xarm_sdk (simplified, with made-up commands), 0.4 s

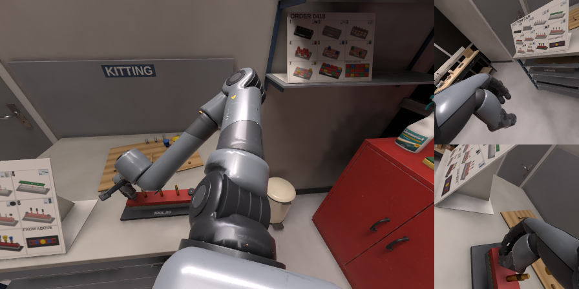R 455 -358 928, 0 1 -100, 91 -40 -1, 20, tips 16 28 124, 25 64 125, 6 64 124, -14 43 56. L 449 301 1129, 0 0 -100, -96 29 0, 32, tips 17 -22 124, 26 -71 124, 6 -71 124, -13 -40 67. Base. Head -77 36. Camera 68 -85 1415, 18 -78 -59, -98 -22 0
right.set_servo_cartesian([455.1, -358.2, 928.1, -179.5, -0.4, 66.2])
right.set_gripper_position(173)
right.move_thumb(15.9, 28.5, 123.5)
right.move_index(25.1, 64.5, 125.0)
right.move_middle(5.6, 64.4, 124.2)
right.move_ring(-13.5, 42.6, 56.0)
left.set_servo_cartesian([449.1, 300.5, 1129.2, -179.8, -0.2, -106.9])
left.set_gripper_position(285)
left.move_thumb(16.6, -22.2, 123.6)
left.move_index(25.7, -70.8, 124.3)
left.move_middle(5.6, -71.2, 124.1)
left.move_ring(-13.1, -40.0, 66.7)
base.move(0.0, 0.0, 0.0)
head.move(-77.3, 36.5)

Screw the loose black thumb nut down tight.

right.set_servo_cartesian([457.9, -358.0, 927.8, -180.1, -0.2, 15.4])
right.set_gripper_position(43)
right.move_thumb(19.0, 35.0, 122.6)
right.move_index(25.1, 61.5, 124.0)
right.move_middle(5.6, 63.3, 124.1)
right.move_ring(-13.5, 42.6, 57.0)
left.set_servo_cartesian([450.1, 300.7, 1128.7, -179.8, -0.2, -106.9])
left.set_gripper_position(284)
left.move_thumb(16.8, -22.0, 123.6)
left.move_index(26.0, -70.7, 124.3)
left.move_middle(5.6, -71.0, 124.1)
left.move_ring(-13.2, -40.1, 65.9)
